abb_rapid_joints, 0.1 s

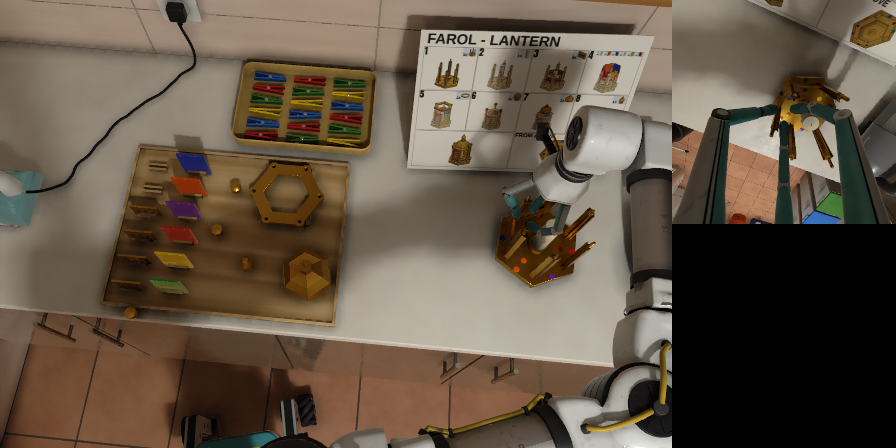R joints 64 91 -66 72 -87 87 -88, 402 -667 1047, 2 3 -100, -36 -93 -4, 21, tips 0 -17 199, 15 9 199, -15 9 199. Torso joints 463. Base. Camera 63 -264 2041, 36 -6 -93, -16 -99 0
MoveAbsJ [64.0,91.0,-66.4,72.3,-86.9,87.0,-87.7], vmax, fine, tool0;
g_MoveTo 21.0;
Set_thumb [0.0,-16.6,199.2];
Set_index [14.7,8.6,199.2];
Set_middle [-14.9,8.5,199.5];
Set_torso [463.2];
Set_base [0.0,0.0,0.0];

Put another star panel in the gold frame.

MoveAbsJ [66.9,90.8,-62.5,72.2,-89.1,93.6,-87.5], vmax, fine, tool0;
Set_index [14.8,8.7,199.2];
Set_middle [-14.6,8.4,199.4];
Set_base [0.0,-0.1,0.0];
